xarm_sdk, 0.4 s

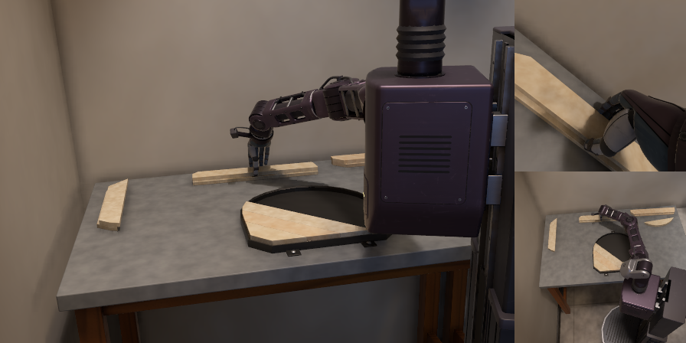R 452 -663 24, 5 2 -100, 32 -95 0, 43, tips 13 12 105, 17 68 106, 3 69 105, -11 69 102, -23 63 92. Base. Camera 104 821 527, 21 -92 -32, -98 -21 -5
arm.set_servo_cartesian([451.6, -663.4, 23.5, -179.9, -3.0, 18.9])
arm.set_gripper_position(458)
arm.move_thumb(12.5, 12.3, 104.5)
arm.move_index(17.3, 68.1, 105.5)
arm.move_middle(3.1, 68.6, 105.5)
arm.move_ring(-10.6, 69.0, 101.9)
arm.move_little(-23.4, 63.3, 91.8)
base.move(0.0, 0.0, 0.0)

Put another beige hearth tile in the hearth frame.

arm.set_servo_cartesian([451.4, -663.3, 32.9, -179.9, -3.0, 18.7])
arm.set_gripper_position(300)
arm.move_thumb(15.6, 47.8, 92.6)
arm.move_index(16.8, 46.4, 101.5)
arm.move_middle(3.4, 54.9, 102.5)
arm.move_ring(-10.3, 63.3, 101.2)
arm.move_little(-23.3, 63.4, 91.8)
base.move(-0.2, 0.0, 0.0)
